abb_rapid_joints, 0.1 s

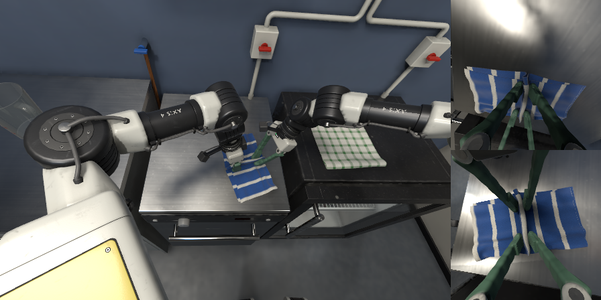R joints 141 -1 -124 71 -36 37 -108, 635 78 859, -11 41 -90, 96 27 0, 12. L joints 136 31 -103 99 -69 9 85, 612 162 857, 6 -20 -98, 96 27 1, 12. Torso joints 313. Camera 258 252 1498, 54 -7 -84, -2 -100 7
T_ROB_R: MoveAbsJ [141.4,-0.7,-123.6,71.3,-35.7,36.7,-107.8], vmax, fine, tool0;
T_ROB_R: g_MoveTo 11.5;
T_ROB_L: MoveAbsJ [135.8,30.7,-102.8,98.8,-69.2,8.8,84.9], vmax, fine, tool0;
T_ROB_L: g_MoveTo 12.4;
Set_torso [313.5];

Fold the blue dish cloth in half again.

T_ROB_R: MoveAbsJ [141.1,-0.8,-123.7,71.1,-35.7,36.7,-107.9], vmax, fine, tool0;
T_ROB_L: MoveAbsJ [135.7,30.7,-102.9,98.6,-69.1,8.7,84.7], vmax, fine, tool0;
